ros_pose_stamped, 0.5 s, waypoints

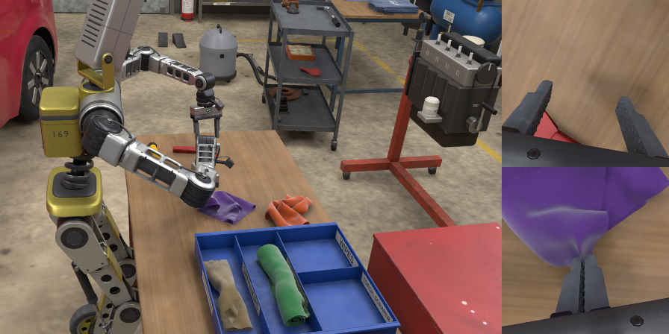R 370 -66 59, 0 0 -100, 33 -95 0, 2. L 430 238 145, 5 -17 -98, -97 -26 -1, 70. Base. Camera 67 -1705 1130, 24 84 -49, 97 -23 7
right_pose: {position: {x: 0.3702, y: -0.0656, z: 0.0589}, orientation: {x: 0.986, y: 0.166, z: -0.001, w: 0.001}}
right_gripper: {position: 0.0022}
left_pose: {position: {x: 0.4295, y: 0.2380, z: 0.1447}, orientation: {x: 0.789, y: -0.608, z: 0.073, w: 0.053}}
left_gripper: {position: 0.0695}
base: {forward: 0.0000, left: 0.0000, turn_left: 0.000}

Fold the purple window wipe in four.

right_pose: {position: {x: 0.3949, y: -0.0788, z: 0.0603}, orientation: {x: 0.968, y: 0.252, z: -0.001, w: 0.000}}
right_gripper: {position: 0.0000}
left_pose: {position: {x: 0.4296, y: 0.2377, z: 0.1444}, orientation: {x: 0.789, y: -0.608, z: 0.073, w: 0.053}}
base: {forward: 0.0003, left: 0.0000, turn_left: 0.000}
